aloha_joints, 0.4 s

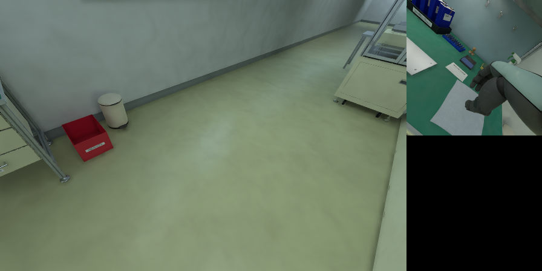R joints 7 9 103 33 -66 -17, 524 -140 1029, 12 -6 -99, 89 -43 14, 31, tips 15 24 124, 22 70 126, 5 70 125, -13 70 122, -33 71 109. Torso joints 453. Base. Camera -975 317 1430, 10 -73 -68, -98 -18 6
[0.125, 0.162, 1.803, 0.576, -1.146, -0.301, 0.32, 0.015, 0.024, 0.124, 0.022, 0.070, 0.126, 0.005, 0.070, 0.125, -0.013, 0.070, 0.122, -0.033, 0.071, 0.109, 0.453, 0.000, 0.000, 0.000]

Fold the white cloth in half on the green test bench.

[0.124, 0.163, 1.803, 0.578, -1.146, -0.303, 0.32, 0.015, 0.024, 0.124, 0.022, 0.070, 0.126, 0.005, 0.069, 0.125, -0.013, 0.070, 0.122, -0.033, 0.071, 0.109, 0.410, 0.000, 0.000, 0.000]
